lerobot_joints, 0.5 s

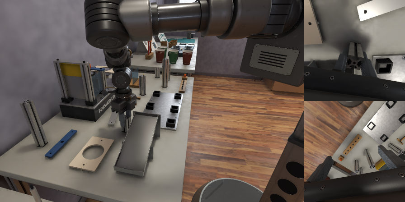R joints 136 -1 -137 96 -38 41 -173, 524 -61 1158, 0 0 -100, 0 100 0, 110. L joints 89 61 -123 101 -57 -6 -30, 432 468 851, -1 1 -100, 37 -93 -1, 30. Torso joints 801. Base. Camera -146 775 1301, 69 -54 -47, -61 -79 1
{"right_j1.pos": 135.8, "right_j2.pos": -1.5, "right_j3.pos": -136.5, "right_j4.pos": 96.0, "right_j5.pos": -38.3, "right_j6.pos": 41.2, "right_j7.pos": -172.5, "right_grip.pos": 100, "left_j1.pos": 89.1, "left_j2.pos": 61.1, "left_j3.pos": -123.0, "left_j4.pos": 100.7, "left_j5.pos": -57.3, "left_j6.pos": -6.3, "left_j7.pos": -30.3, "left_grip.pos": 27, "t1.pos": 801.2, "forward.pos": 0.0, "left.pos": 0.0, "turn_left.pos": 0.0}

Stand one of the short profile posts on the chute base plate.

{"right_j1.pos": 135.9, "right_j2.pos": -0.7, "right_j3.pos": -135.9, "right_j4.pos": 97.2, "right_j5.pos": -39.0, "right_j6.pos": 40.5, "right_j7.pos": -169.5, "right_grip.pos": 100, "left_j1.pos": 91.1, "left_j2.pos": 61.8, "left_j3.pos": -122.4, "left_j4.pos": 102.5, "left_j5.pos": -59.6, "left_j6.pos": -6.0, "left_j7.pos": -29.2, "left_grip.pos": 0, "t1.pos": 801.2, "forward.pos": 0.0, "left.pos": 0.0, "turn_left.pos": 0.0}
